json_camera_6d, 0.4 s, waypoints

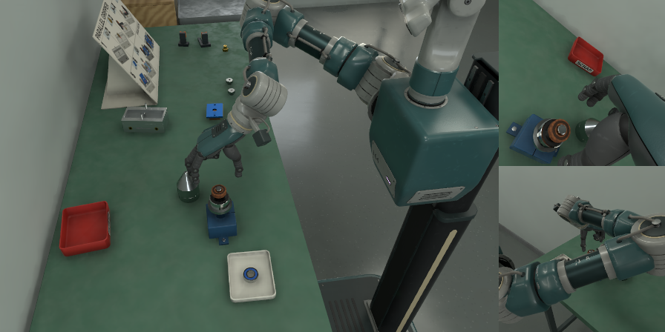R -73 19 913, 0 72 69, -99 9 -9, 80, tips 15 0 125, 24 94 125, 6 94 125, -10 41 66, -21 39 60. Base. Camera 821, -1 -72 -69
{"arm": {"position": [-0.073, 0.019, 0.913], "rotation": [0.131, 0.688, -0.714, -0.991, 0.092, -0.093], "gripper": 0.080, "thumb": [0.015, 0.000, 0.125], "index": [0.024, 0.094, 0.125], "middle": [0.006, 0.094, 0.125], "ring": [-0.010, 0.041, 0.066], "little": [-0.021, 0.039, 0.060]}, "base": [0.000, 0.000, 0.000]}

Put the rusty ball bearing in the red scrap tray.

{"arm": {"position": [-0.069, 0.034, 0.922], "rotation": [0.132, 0.691, -0.710, -0.991, 0.096, -0.091], "gripper": 0.081, "thumb": [0.015, 0.000, 0.124], "index": [0.024, 0.095, 0.125], "middle": [0.006, 0.094, 0.125], "ring": [-0.010, 0.041, 0.065], "little": [-0.021, 0.039, 0.060]}, "base": [0.000, 0.000, -0.001]}
